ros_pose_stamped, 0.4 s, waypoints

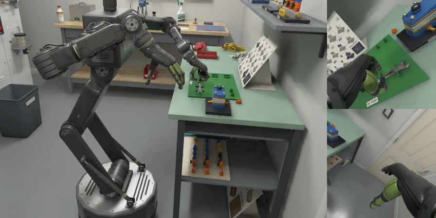R 342 -451 1137, 1 -1 -100, 100 0 1, 96, tips 15 -12 123, 21 106 124, 4 106 125, -13 107 122, -28 104 102. L 472 180 914, 0 0 -100, -100 -2 0, 12, tips 17 -27 106, 17 -66 107, 6 -43 74, -10 -40 66, -21 -39 59. Base. Camera 450 -1364 1489, -11 89 -44, 99 13 2
right_pose: {position: {x: 0.3417, y: -0.4508, z: 1.1365}, orientation: {x: 0.707, y: 0.708, z: 0.000, w: 0.006}}
right_gripper: {position: 0.0960}
right_thumb: {thumb_x: 0.0150, thumb_y: -0.0120, thumb_z: 0.1231}
right_index: {index_x: 0.0211, index_y: 0.1057, index_z: 0.1242}
right_middle: {middle_x: 0.0040, middle_y: 0.1063, middle_z: 0.1253}
right_ring: {ring_x: -0.0125, ring_y: 0.1067, ring_z: 0.1216}
right_little: {little_x: -0.0281, little_y: 0.1044, little_z: 0.1022}
left_pose: {position: {x: 0.4721, y: 0.1795, z: 0.9145}, orientation: {x: -0.713, y: 0.701, z: 0.002, w: 0.001}}
left_gripper: {position: 0.0123}
left_thumb: {thumb_x: 0.0172, thumb_y: -0.0274, thumb_z: 0.1062}
left_index: {index_x: 0.0174, index_y: -0.0662, index_z: 0.1073}
left_middle: {middle_x: 0.0062, middle_y: -0.0433, middle_z: 0.0735}
left_ring: {ring_x: -0.0099, ring_y: -0.0400, ring_z: 0.0657}
left_little: {little_x: -0.0213, little_y: -0.0390, little_z: 0.0592}
base: {forward: 0.0000, left: 0.0000, turn_left: 0.000}

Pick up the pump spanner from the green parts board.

right_pose: {position: {x: 0.3419, y: -0.4507, z: 1.1365}, orientation: {x: 0.707, y: 0.708, z: -0.001, w: 0.006}}
left_pose: {position: {x: 0.4753, y: 0.1783, z: 0.9012}, orientation: {x: -0.713, y: 0.702, z: 0.002, w: 0.001}}
left_gripper: {position: 0.0145}
left_thumb: {thumb_x: 0.0171, thumb_y: -0.0259, thumb_z: 0.1070}
left_index: {index_x: 0.0170, index_y: -0.0680, index_z: 0.1078}
left_middle: {middle_x: 0.0062, middle_y: -0.0434, middle_z: 0.0740}
left_ring: {ring_x: -0.0099, ring_y: -0.0401, ring_z: 0.0662}
left_little: {little_x: -0.0214, little_y: -0.0392, little_z: 0.0596}
base: {forward: 0.0000, left: 0.0001, turn_left: 0.000}
